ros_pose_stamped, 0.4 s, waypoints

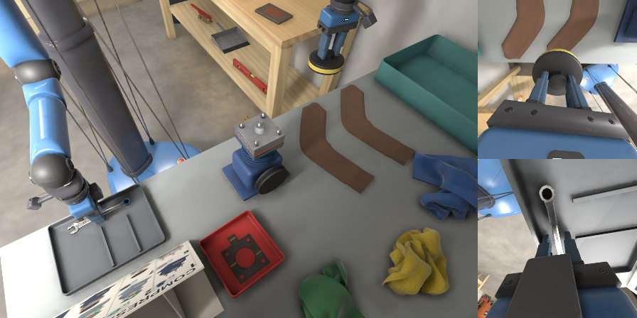R 338 -390 880, 0 0 -100, 88 -47 0, 28. L 689 298 1107, 0 0 -100, -60 -80 0, 36. Base. Camera 830 -452 1589, -29 49 -82, 86 51 0
right_pose: {position: {x: 0.3379, y: -0.3895, z: 0.8801}, orientation: {x: -0.857, y: -0.516, z: 0.001, w: 0.002}}
right_gripper: {position: 0.0280}
left_pose: {position: {x: 0.6885, y: 0.2983, z: 1.1071}, orientation: {x: 0.948, y: -0.319, z: 0.001, w: 0.001}}
left_gripper: {position: 0.0361}
base: {forward: 0.0000, left: 0.0000, turn_left: 0.000}

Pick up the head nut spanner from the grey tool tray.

right_pose: {position: {x: 0.3374, y: -0.3895, z: 0.8758}, orientation: {x: -0.857, y: -0.515, z: 0.000, w: 0.001}}
right_gripper: {position: 0.0000}
left_pose: {position: {x: 0.6882, y: 0.2983, z: 1.1076}, orientation: {x: 0.948, y: -0.319, z: 0.001, w: 0.002}}
left_gripper: {position: 0.0000}
base: {forward: 0.0001, left: 0.0000, turn_left: 0.000}
